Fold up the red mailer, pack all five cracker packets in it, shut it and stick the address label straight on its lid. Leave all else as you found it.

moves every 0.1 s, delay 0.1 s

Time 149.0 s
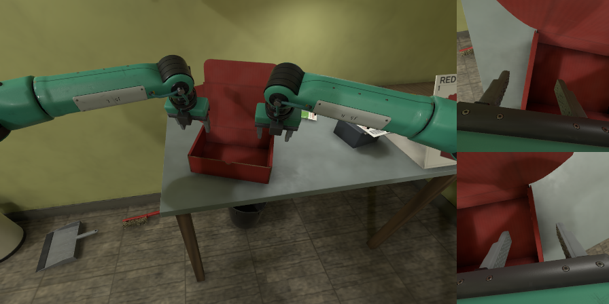C543 R533599373507593537598500481070e614554314 L475598385508593537598500481070e387547323 E505543

R500484499e498486501 L500484499e502485501
R500481499e499484501 L500481499e502484501
R500476499e498481501 L500476499e502482502
R500476499e499480501 L500476499e502480502
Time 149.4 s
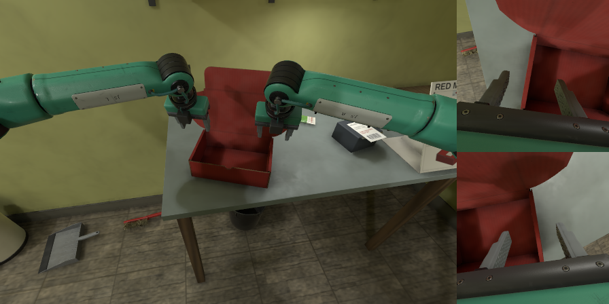C543 R533597373507593537598500481070e614553314 L475597385508593537598500481070e387546323 E505543

R500476499e499479501 L500476499e502478501
R501478499e499480501 L500478499e502480501
R501480499e499481501 L500480499e502482502
R500479499e499480501 L500479499e502480502
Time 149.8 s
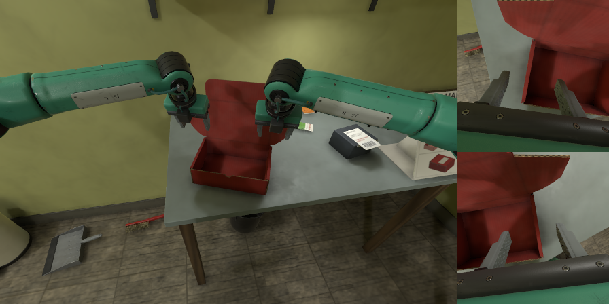C543 R533597373507593537598500481070e614553314 L475596385508593537598500481070e387546323 E505543

R500478499e499479501 L501478499e503479502
R500478498e499479501 L501478498e503479502
R500478498e499479501 L500477498e502479501
R500478499e499481501 L500478499e502480501
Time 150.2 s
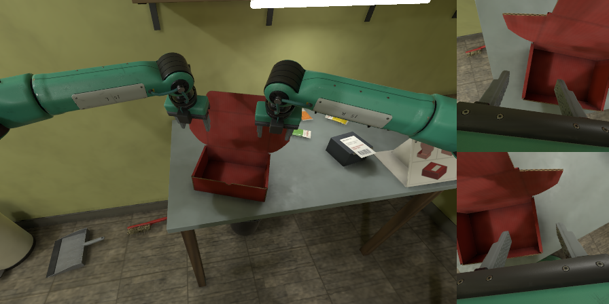C543 R533597373507593537598500481070e614553314 L475597385508593537598500481070e387546323 E505543

R500479499e499482501 L500480499e503482502
R501478499e499480501 L500478499e502480502
R501478499e499479501 L500477499e502479501
R500479499e499481501 L500479498e503481502
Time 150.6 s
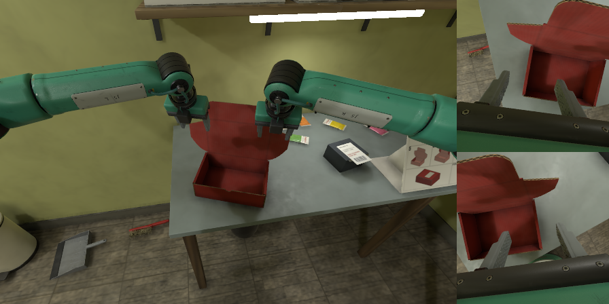C543 R533597373507593537598500481070e614553314 L475597385508593537598500481070e387546323 E505543

R500479499e498481501 L500479499e503481502
R500478499e499480501 L500478499e503480502
R500478498e499480501 L501478499e503480502
R500477498e499479501 L501477499e503479502
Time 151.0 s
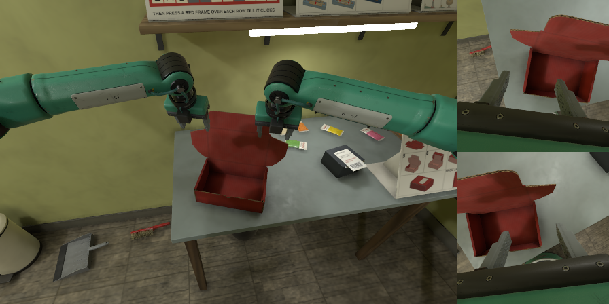C543 R533597373507593537598500481070e614554314 L475597385508593537598500481070e387546323 E505543

R501480499e499480501 L500480498e502480502
R501484499e499482501 L500484498e502482502
R500489499e499489501 L500489499e503489502
R500494499e498496501 L500494499e503496502
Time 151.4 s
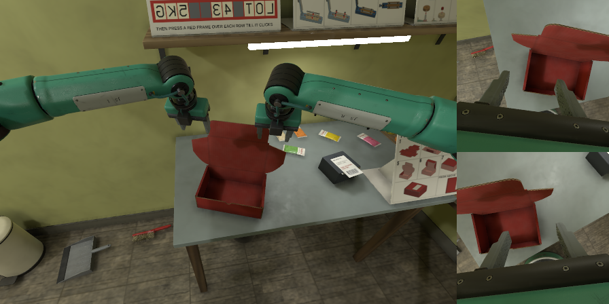C543 R533599373507593537598500481070e614554314 L475599385508593537598500481070e387547323 E505543

hold
hold
hold
R500498498
B500498502
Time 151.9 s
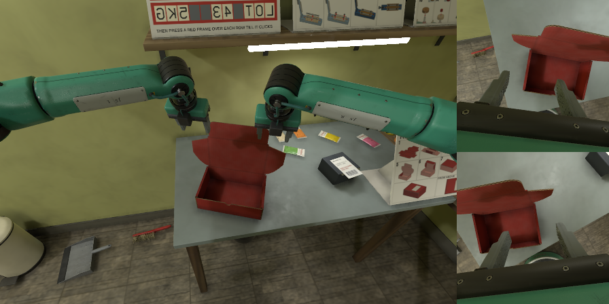C543 R533599373507593537598500481070e614555314 L475599385508593537598500481070e387547323 E505543

B500492509
B499484518
B499476527
B499468535
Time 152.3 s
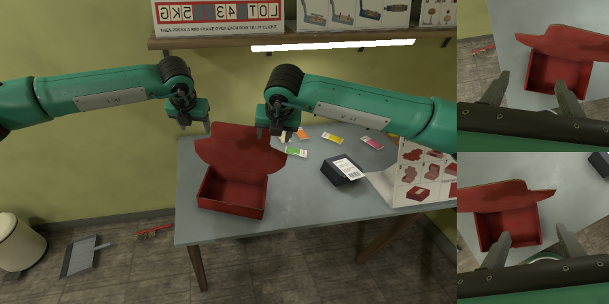C543 R533599373507593537598500481070e615554315 L475599385508593537598499481070e389547321 E505543

B499461542
B499455550
B499449557
B499444562
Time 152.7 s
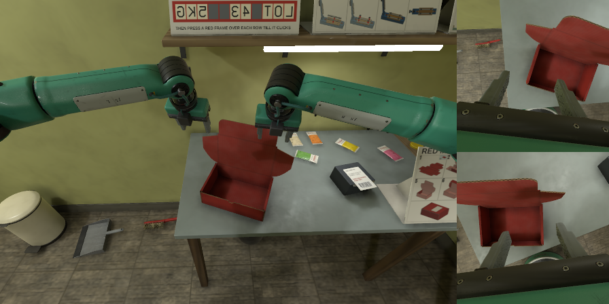C543 R533599373507593537598500481070e615555316 L475598385508593537598500481070e388547320 E505543

B499440567
B500436572
B500432575
B500432575
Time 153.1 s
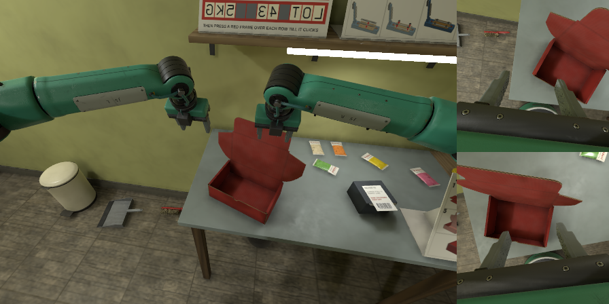C543 R533599373507593537598500481070e615555317 L475598385508593537598499481070e388548319 E505543

B500430578
B500432576
B500431576
B501434573
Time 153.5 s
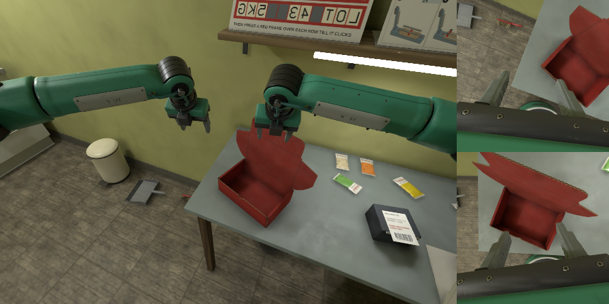C543 R533599373507593537598500481070e615555317 L475599385508593537598500481070e388548319 E505543

B500437570
B500442565
B500446561
B499451554
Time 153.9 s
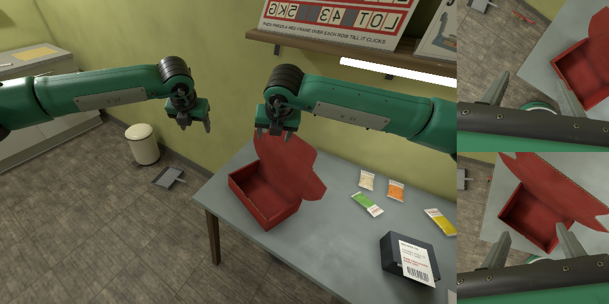C543 R533599373507593537598500481070e614555317 L475598385508593537598500481070e387548320 E505543

B498458546
B499464540
B499471532
B499479523
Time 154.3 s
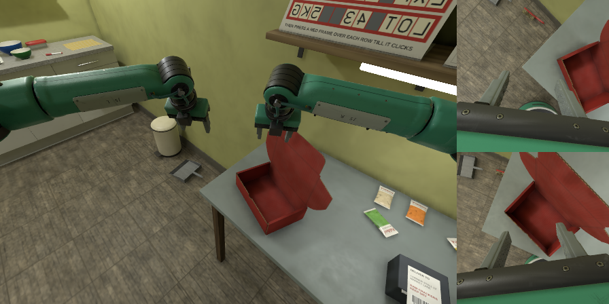C543 R533599373507593537598500481070e613555315 L475598385508593537598500481070e387547322 E505543

B500488514
B500495506
hold
hold
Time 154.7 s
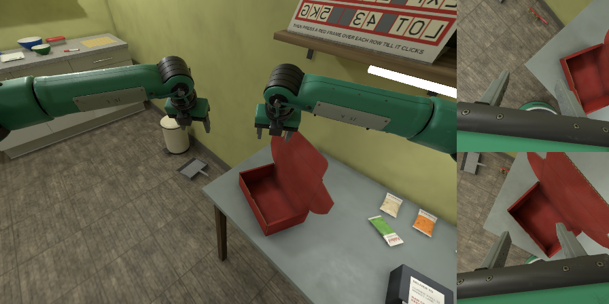C543 R533599373507593537598500481070e613554314 L475599385508593537598500481070e387547323 E505543

hold
hold
hold
hold
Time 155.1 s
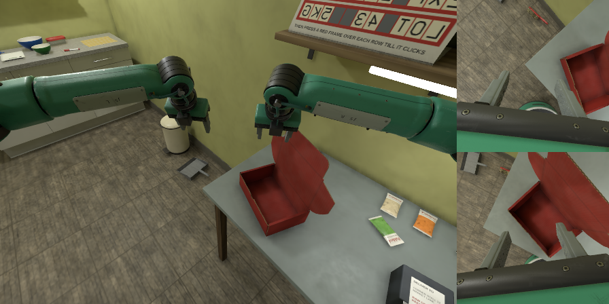C543 R533599373507593537598500481070e614554314 L475598385508593537598500481070e387547323 E505543

hold
hold
E492502
E470507
E437515
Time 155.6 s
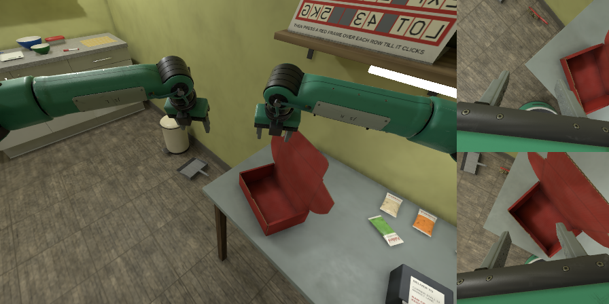C543 R530599374506593537598500483070e612554316 L472598384507593537598500482070e386547321 E504543

E404522
E382527
E375529
E384527
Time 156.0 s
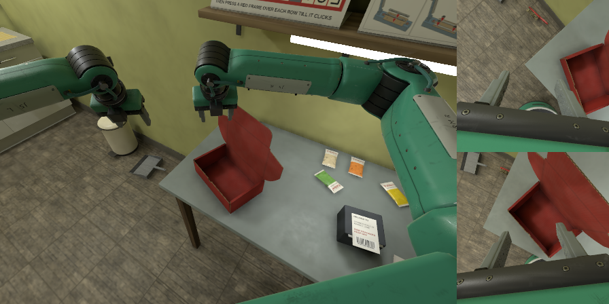C549 R470597375491593536597500524070e568552355 L412596361492593537597500523070e359545268 E480548

E407522
E441514
hold
hold
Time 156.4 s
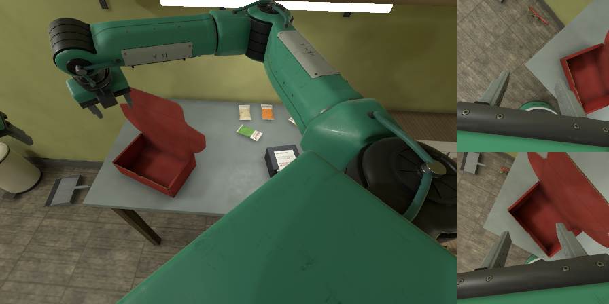C554 R418595354478593530581500558070e516551372 L370595319478593531581500558070e355544213 E458554

hold
hold
hold
hold
R507493503500504501505 L498498506
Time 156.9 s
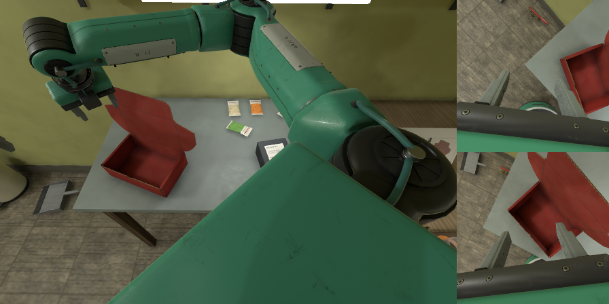C554 R415595352478593530580500560070e513551373 L368595317478593530580500560070e355544210 E457554

R513489507499509501503 L494500513
R519493512498513501500 L491515520
R523499515497517502500 L489531525
R524503516497519502500 L487538527
